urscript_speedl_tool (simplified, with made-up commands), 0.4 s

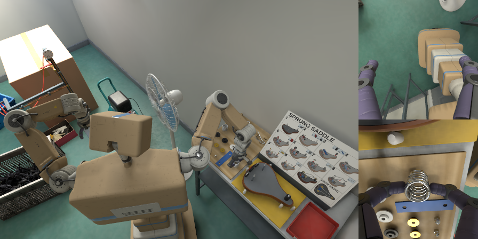R 257 1162 599, 0 100 0, -83 -1 -55, 31, tips 0 -25 130, 0 23 130. L -528 939 682, 0 100 0, 99 0 13, 126, tips 0 75 146, 0 -74 147. Base. Camera 1203, -5 77 63, 100 7 0

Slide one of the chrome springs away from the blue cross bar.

right: speedl(in_tool([0.008, -0.065, 0.015, 0.01, -0.01, 0.29]), a=5)
right: rq_move(221)
right: set_thumb([0.000, 0.000, 0.000])
right: set_index([0.000, 0.000, 0.000])
left: speedl(in_tool([0.000, 0.001, 0.000, 0.00, 0.00, 0.00]), a=5)
left: rq_move(0)
left: set_thumb([0.000, 0.000, 0.000])
left: set_index([0.000, 0.000, 0.000])
set_base([0.000, 0.000, 0.000])
